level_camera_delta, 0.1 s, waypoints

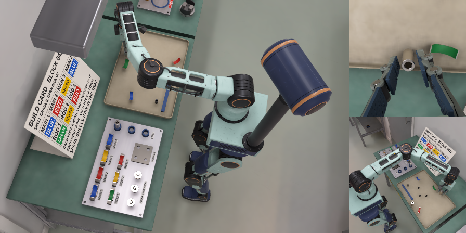R -80 1579 1092, 0 100 0, 12 0 -99, 34. Base. Camera 1641, 9 90 42, 100 -10 0

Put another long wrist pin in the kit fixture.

R500500500501500500466 B500500500
